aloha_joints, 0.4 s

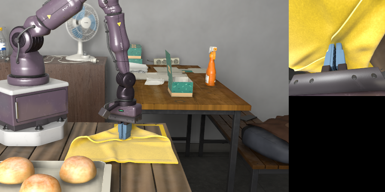R joints -25 49 10 122 -40 12 146, 259 183 20, 0 0 -100, -96 -28 0, 3. Camera 1025 -605 417, -64 73 -24, 75 66 3
[-0.442, 0.854, 0.182, 2.138, -0.707, 0.207, 2.551, 0.03]

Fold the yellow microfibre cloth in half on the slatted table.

[-0.407, 0.784, 0.229, 2.194, -0.734, 0.236, 2.582, 0.04]
